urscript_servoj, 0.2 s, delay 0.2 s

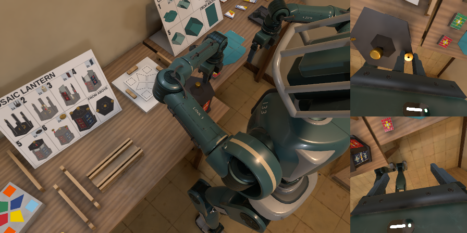R joints 101 74 -89 127 -80 98 -126, 342 -293 233, 0 0 -100, 0 -100 0, 110. L joints 96 0 -100 82 97 -81 91, 423 -82 153, 0 0 -100, 17 -98 0, 21. Torso joints 383. Base. Camera 18 544 1039, 34 -38 -86, -67 -74 6
servoj([1.7661, 1.2926, -1.5503, 2.2245, -1.4003, 1.7024, -2.1977]) # right
rq_move(0) # right
servoj([1.6769, -0.0052, -1.7498, 1.4368, 1.6988, -1.4095, 1.5965]) # left
rq_move(207) # left
set_torso([0.383])
set_base([0.000, 0.000, 0.0000])

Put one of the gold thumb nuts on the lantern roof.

servoj([1.7662, 1.2916, -1.5504, 2.2244, -1.4002, 1.7026, -2.1968]) # right
servoj([1.6698, -0.0007, -1.7413, 1.4390, 1.6898, -1.4160, 1.4628]) # left
rq_move(221) # left
set_base([0.000, 0.000, 0.0001])
